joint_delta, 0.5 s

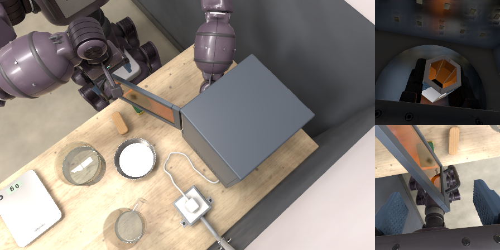R joints 106 61 -64 108 -70 101 -106, 548 -120 326, 0 0 -100, 0 -100 0, 94. L joints 110 36 -119 72 29 -39 -67, 877 111 128, 90 0 -43, 0 -100 -1, 33. Torso joints 214. Camera 957 -176 997, -23 19 -95, 64 77 0

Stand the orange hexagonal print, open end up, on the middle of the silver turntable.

R500500500499500500499500 L495498501496496500502490
